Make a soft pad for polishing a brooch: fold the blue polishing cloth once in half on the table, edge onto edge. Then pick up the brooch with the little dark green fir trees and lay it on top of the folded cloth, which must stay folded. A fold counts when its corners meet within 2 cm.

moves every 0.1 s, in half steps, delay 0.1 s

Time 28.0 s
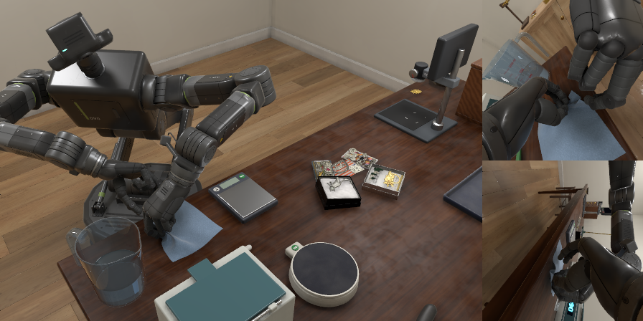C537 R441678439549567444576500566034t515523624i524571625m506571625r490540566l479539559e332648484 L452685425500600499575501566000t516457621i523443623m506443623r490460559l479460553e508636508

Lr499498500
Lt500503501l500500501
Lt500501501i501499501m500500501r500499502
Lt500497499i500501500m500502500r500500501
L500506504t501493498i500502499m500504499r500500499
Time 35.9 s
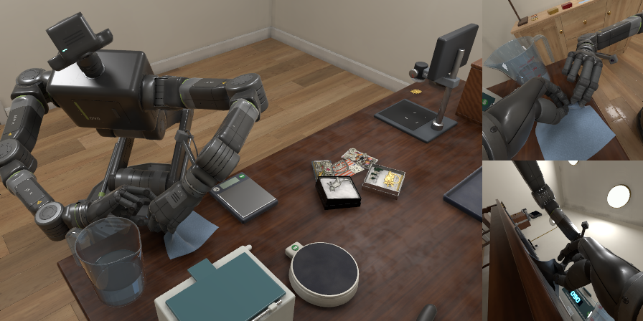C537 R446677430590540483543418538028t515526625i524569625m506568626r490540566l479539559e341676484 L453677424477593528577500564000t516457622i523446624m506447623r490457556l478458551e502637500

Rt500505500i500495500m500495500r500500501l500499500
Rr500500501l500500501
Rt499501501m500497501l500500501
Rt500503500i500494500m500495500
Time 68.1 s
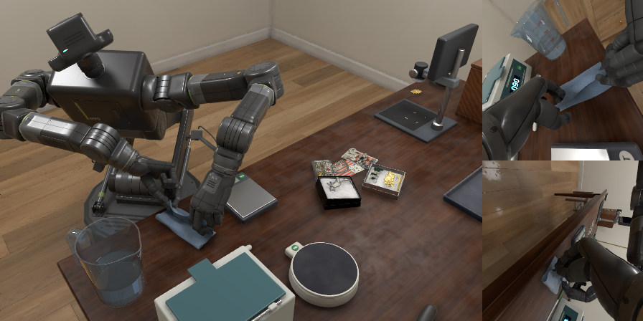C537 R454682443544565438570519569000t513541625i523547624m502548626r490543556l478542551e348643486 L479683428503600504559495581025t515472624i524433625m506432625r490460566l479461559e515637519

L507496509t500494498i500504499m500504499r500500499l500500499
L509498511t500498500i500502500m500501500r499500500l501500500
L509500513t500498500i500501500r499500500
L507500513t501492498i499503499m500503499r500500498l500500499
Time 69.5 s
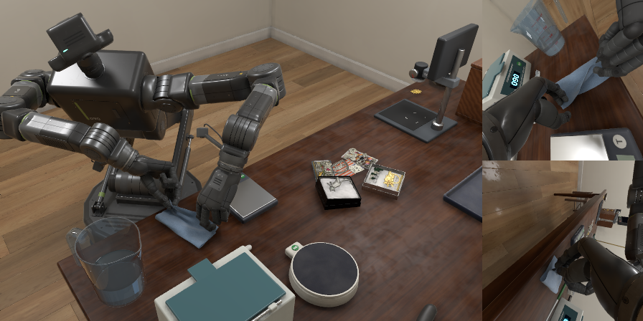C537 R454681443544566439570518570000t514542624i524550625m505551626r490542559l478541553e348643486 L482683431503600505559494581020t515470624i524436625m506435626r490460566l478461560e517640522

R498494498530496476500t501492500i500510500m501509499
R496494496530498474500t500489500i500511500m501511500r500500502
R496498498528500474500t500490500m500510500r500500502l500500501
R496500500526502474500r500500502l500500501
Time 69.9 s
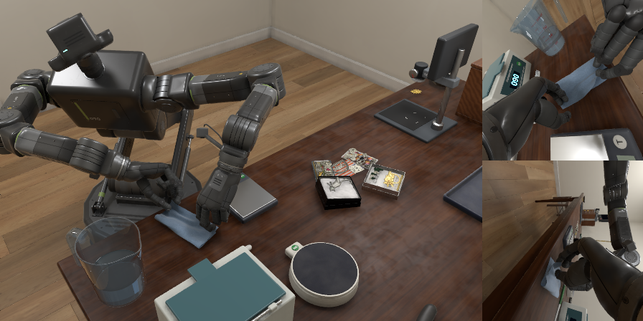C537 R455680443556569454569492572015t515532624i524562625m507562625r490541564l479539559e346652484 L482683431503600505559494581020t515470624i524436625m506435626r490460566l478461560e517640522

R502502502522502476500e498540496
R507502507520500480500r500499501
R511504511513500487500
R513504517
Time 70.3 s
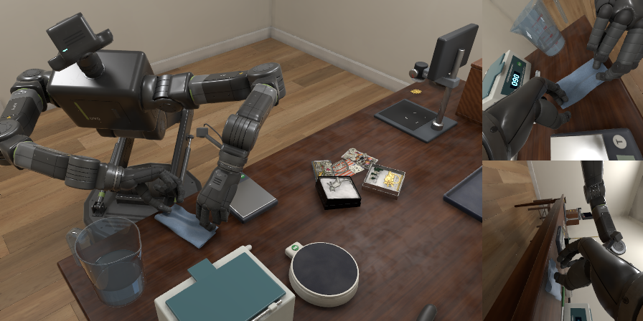C537 R456681443566566464566471569022t515528624i524566625m507566625r490540566l478539560e344660483 L482683431503600505559494581020t515470624i524436625m506435626r490460566l478461560e517640522

R515502517500500498500 L498498502
R514498519
R516498519
R514496519
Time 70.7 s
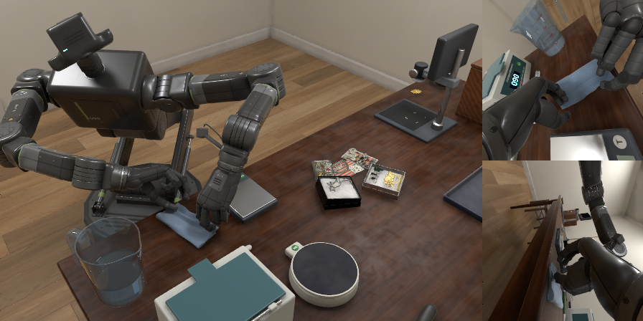C537 R459682446567565465566469568022t515528624i524566625m507566625r490540566l479539560e345662484 L482683431503600505559494581020t515470624i524436625m506435626r490460566l478461560e517640522

R511486517
R502474518498500502500t500498500i500502500m500502500
R482458527491500507500
R459450533485500515500t500497500i500503500m500503500
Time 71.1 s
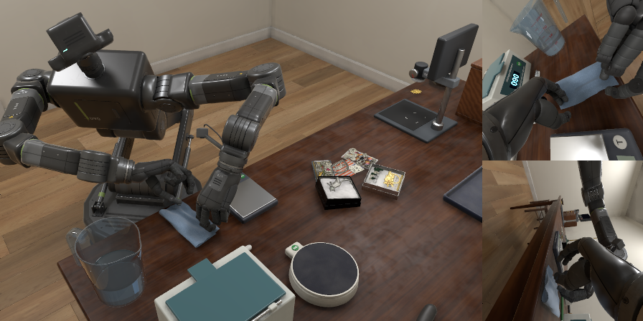C537 R461679450567565464566470569024t515528624i524566625m507567625r490540566l479539560e346660484 L482683431503600505559494581020t515470624i524436625m506435626r490460566l478461560e517640522

R433450532478500520500t500497500
R423462532478500520500
R444480519487500513500
hold
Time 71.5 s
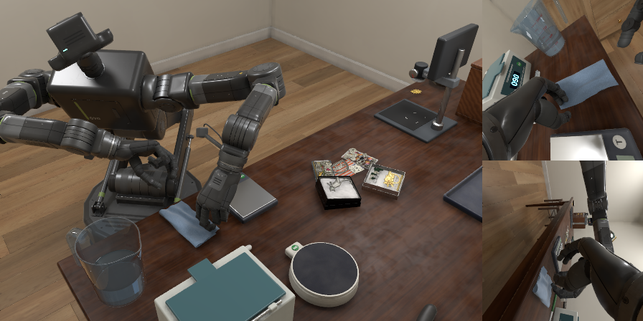C537 R448671455558567454569488571029t515524624i524569625m507569625r490540566l479539560e334645485 L482683431503600505559494581020t515470624i524436625m506435626r490460566l478461560e517640522

hold
hold
hold
L498484502t500502500i500498500m500498499
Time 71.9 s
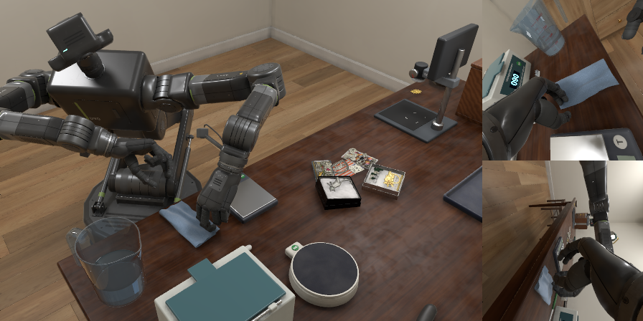C537 R447671456557568454569490571030t515524624i524569625m507569625r490540566l479539560e332642485 L482683431503600505559494581020t515470624i524436625m506435626r490460566l478461560e517640522

L496474500500502500500
L493468491498506500500
L487470483498510502500t500501500
L484472473496514502500
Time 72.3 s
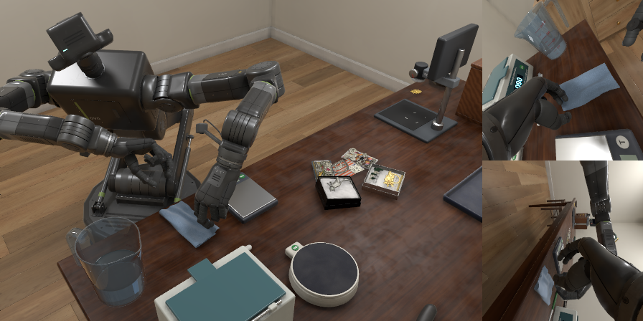C537 R447671456557568454569490571030t515524624i524569625m507569625r490540566l479539560e332642485 L481679430503600504561495579024t515472624i524434625m506434625r490460566l478461560e516638521

L481472466496516504500
L479472464496518504500
L479474466494518505500
L484482479496512504500
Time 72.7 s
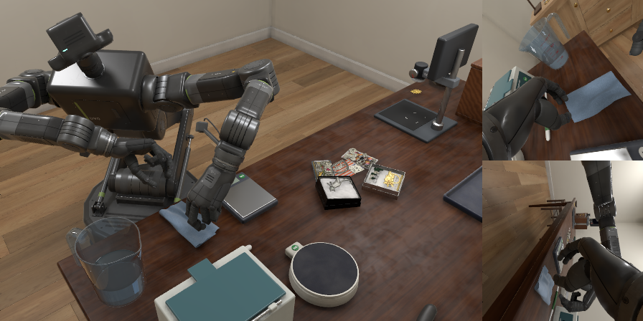C537 R447671456557568454569489571030t515524624i524569625m507569625r490540566l479539560e332642485 L477674423501600501570498572024t515472624i524434625m506433625r490460566l478461560e511634514

L493490491
hold
hold
hold
L499516508507500491500
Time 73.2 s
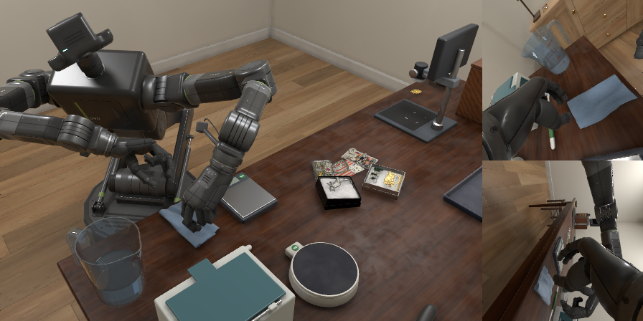C537 R447671456557568454569490572030t515524624i524569625m507569625r490540566l479539560e332642485 L476672420500600500572500569024t515472624i524434625m506433625r490460566l478461560e509633511

L497532510513500485500
L497540510511500487500
L497536508
L499528506
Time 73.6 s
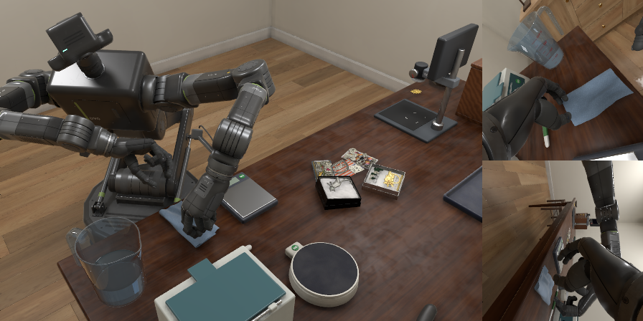C537 R447671456557568454569489571030t515524624i524569625m507569625r490540566l479539560e332642485 L476679422507600506572490569024t515472624i524434625m506433625r490460566l478461560e507632509

L500518504500500500500
L500510502
L498506502
L496500500
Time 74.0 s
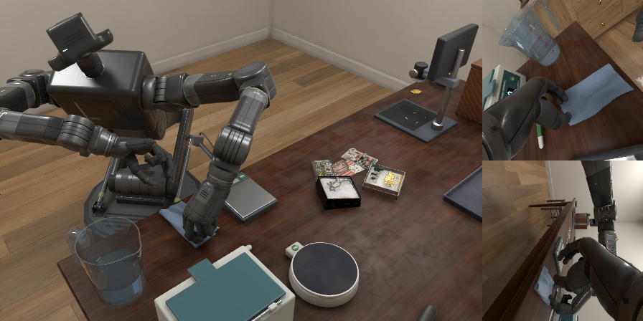C537 R447671456557568454569490572030t515524624i524569625m507569625r490540566l479539560e332642485 L476683422507600507572490569024t515472624i524434625m506433625r490460566l478461560e508633509

L492498497
L490496495
L490496495
L490496495
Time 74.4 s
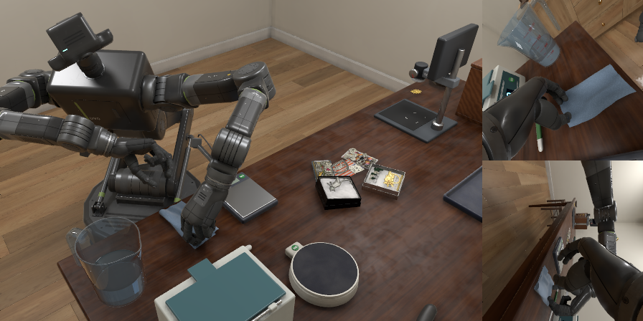C537 R447671456557568454569489571030t515524624i524569625m507569625r490540566l479539560e332642485 L475683421507600507572490569024t515472624i524434625m506433625r490460566l478461560e508633509

L492496495
L494494498
L496490502
L500482504498500502500
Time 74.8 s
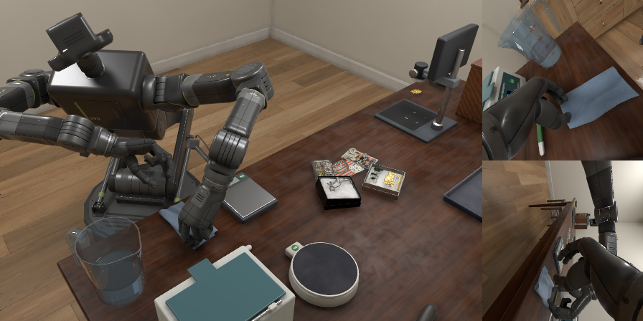C537 R447671456557568454569489571030t515524624i524569625m507569625r490540566l479539560e332642485 L474683420507600507572490569024t515472624i524434625m506433625r490460566l478461560e506633507

L504470504494500505500
L509452507489500509500
L513442509489500511500
L509456507491500509500
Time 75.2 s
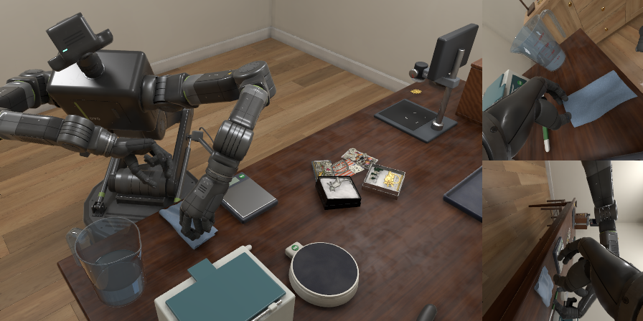C537 R447671456557568454569489571030t515524624i524569625m507569625r490540566l479539560e332642485 L475676420503600502572497569024t515472624i524434625m506433625r490460566l478461560e508633509

hold
hold
L498498502
hold
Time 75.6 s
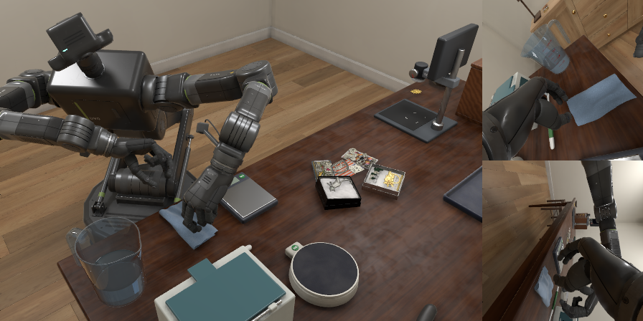C537 R447671456557568455569489571030t515524624i524569625m507569625r490540566l479539560e332642485 L476673420500600499572501569024t515472624i524434625m506433625r490460566l478461560e509633512

Lt500501501i500498501m500501500
Lt500510502i499488503m499508496
Lt499523502i497474502m499521477
Lt500532499i494470499m500522461
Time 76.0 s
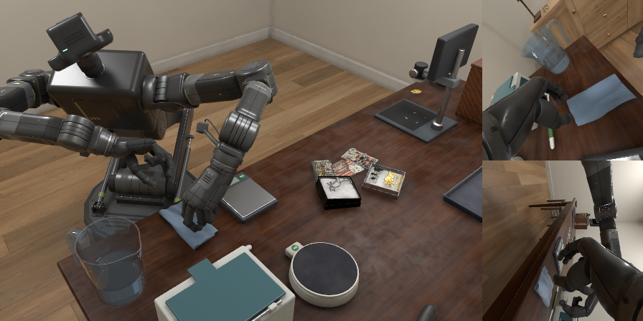C537 R447671456557568454569489572030t515524624i524569625m507569625r490540566l479539560e332642485 L476673420500600499572501569031t515478626i523426627m506439622r490460566l478461560e509633512

Lt500530497i495473496m501513459
Li495485496m501502477
Lm500501490
Lm500500495
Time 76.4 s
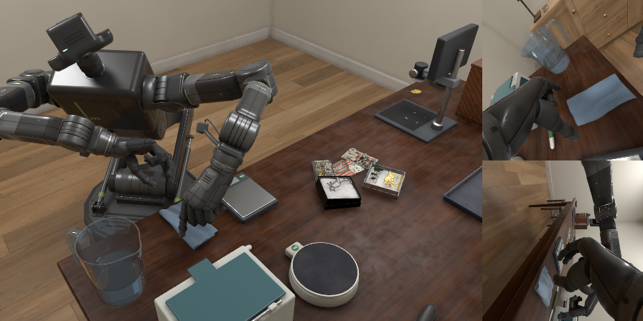C537 R447671456557568454569489571030t515524624i524569625m507569625r490540566l479539560e332642485 L476673420500600499572501569070t515511623i517395624m506457579r490460566l478461560e509633512

Li499499500
Rt500498500i500502500m500503500 L502494504500498500500t500494501i499508501
R492494503t500495500i500505500m500506500 L525480514500486500500t500488502i499514502
R484492503i500505500m500505500 L556466529500470500500t500485501i499516501
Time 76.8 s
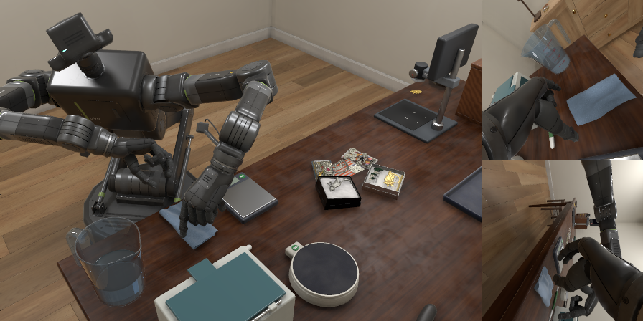C537 R447671456557568454569489571032t515523624i524570625m507570625r490540566l479539560e332642485 L477673421500600499571501570066t515509624i515400625m506457574r490460566l478461560e509633512

R480490502 L575458540498460500500t500488500i500513500
R480492502 L581464543498458500500t500490500i500512500
R480494502 L583474543498460498500t500489500i500513500
R478494500 L586484545500460498500t500487500i500512500
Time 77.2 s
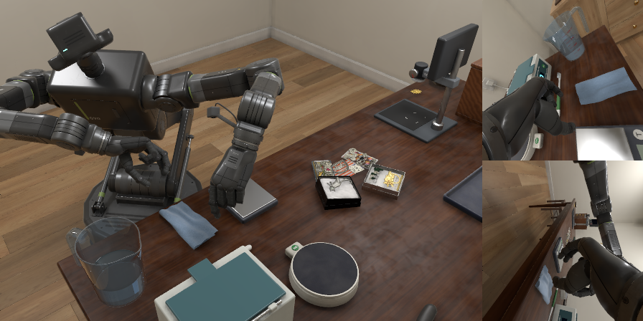C537 R444670456557568454569490572040t515520624i524574625m507574625r490540566l479539560e329642485 L492666428500600498550502587041t515493625i515417625m506457574r490460566l478461560e515636522

R478492500 L586490547500460498500i500512500
R480492502 L590492550500458500500t500491500i500512500
R480492502 L592494550498458500500t500491500i500512500
R480492500 L592494550498460498500t500490500i500505500
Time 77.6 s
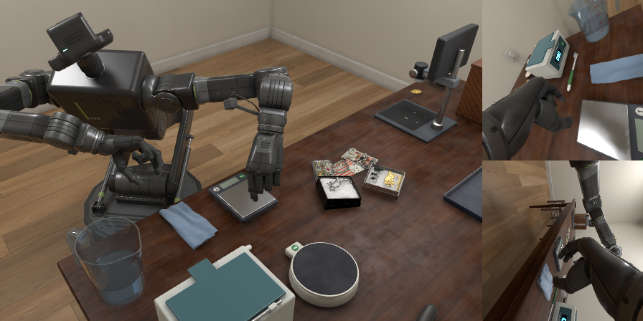C537 R440669456558568454569489571040t515519624i524574625m507574625r490540566l479539560e325642486 L510664437500600497523503597021t515480625i515432626m506457574r490460566l478461560e521645531

R480492502 L590496548500460498500t500489500i500506500
R478492502 L590494548500460498500t500498499i500504499
R478492502 L590494550500458498500t501494498i502511497m500500498r500500499l501500498
R480492500 L590494550500460498500t500497500i500501500m500499500r500500501l501500500
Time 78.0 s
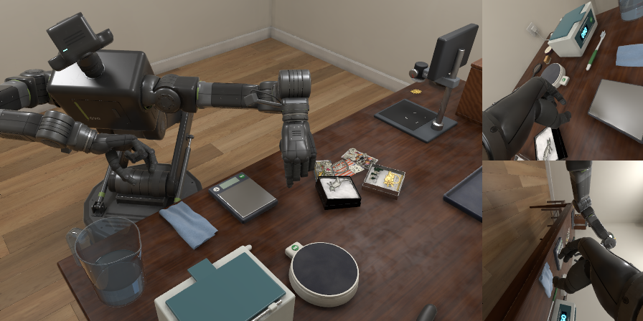C537 R436668456557568454569489571040t515519624i524574625m507574625r490540566l479539560e321641486 L529664446501600496496504600008t515471624i516440625m506457574r490460566l478461560e524659535

R480492500 L592494550500460498500t500495499i500503499r500500499
R480492502 L592494550500460498500t501490497i501507497m500500498r500499498l500500498
R480492502 L592494550500458498500t500499501i500497501m500500501r500500501l500500501
R480492502 L592494550500458498500t500497500i500501500m500501500r500500501l500500499
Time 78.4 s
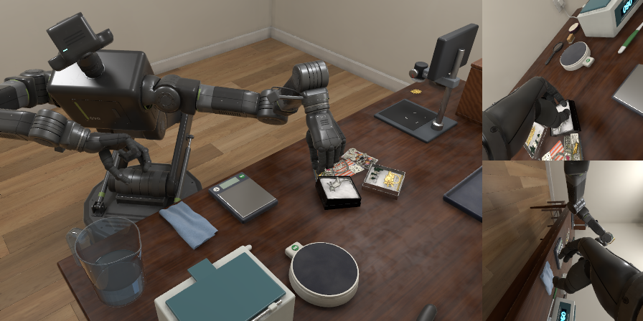C537 R432667456557568454569490572040t515519624i524574625m507574625r490540566l479539560e318641487 L547664455502600496468505595000t516463622i517447623m506456573r490459564l479461558e523668535

R480492502 L592494550500458496500t501493498i501506498m500500498r500500498l500499498
R480492502 L594494550500458496500t500503501i499496501m500500501r500500501l500500501
R480492500 L592494550500460498500r500500501
R480492502 L592492550500460498500t499506502m500500502l500500502
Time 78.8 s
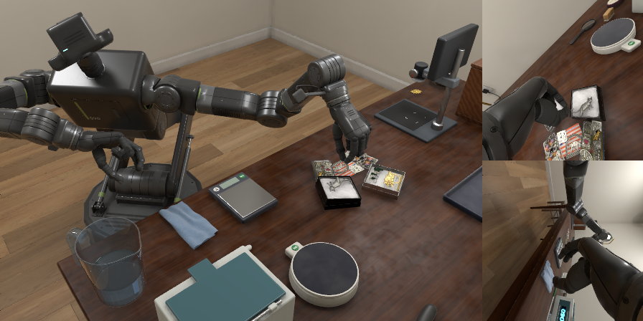C537 R428665455557568454569490571040t515519624i524574625m507574625r490540566l479539560e314641487 L566663464504600496442505581000t516462623i516445624m506457573r490460565l479461559e523669535

R480494502 L590494548500458498500
R480492502 L585498543500458496500
R480494500 L575508536500460496500
R480492500 L562518527500462498500
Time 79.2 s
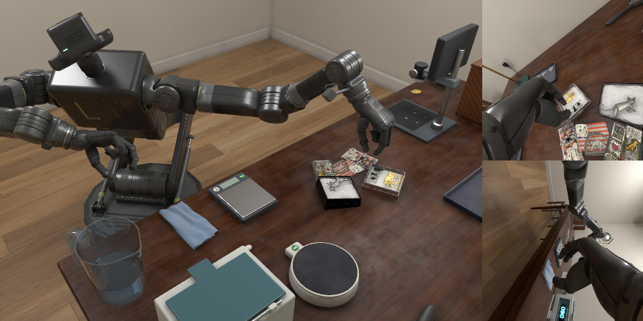C537 R424664456558568454569489572040t515519624i524574625m507574625r490540566l479539560e311641488 L584664472504600497421505562003t515466624i516440625m506456574r490460566l478461560e524666536

R478492500 L547530514498462498500
R480492502 L534538505498462498500
R486494503 L518530500500474498500
hold
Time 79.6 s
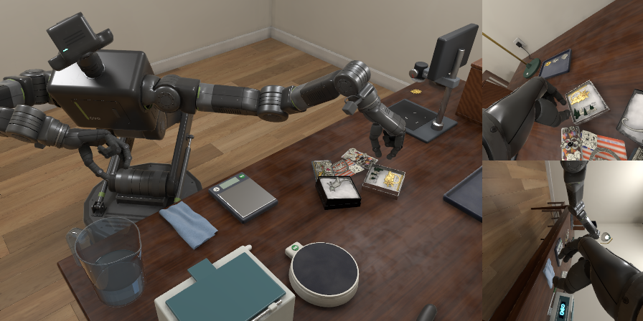C537 R421664455557568454569489571040t515519624i524574625m507574625r490540566l479539560e308641489 L593671474505600498408506539003t515467624i516440625m506456574r490460566l478461560e524665536

hold
hold
hold
L491504493498500498500
L483512485
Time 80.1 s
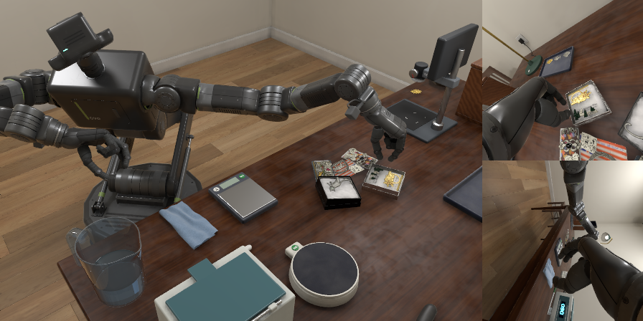C537 R420663455557568454569490572040t515519624i524574625m507574625r490540566l479539560e308641489 L594671474506600498407506537003t515467624i516440625m506456574r490460566l478461560e524665535

L478516480498498500500
L479516482500498500500
L485514489
L489514493
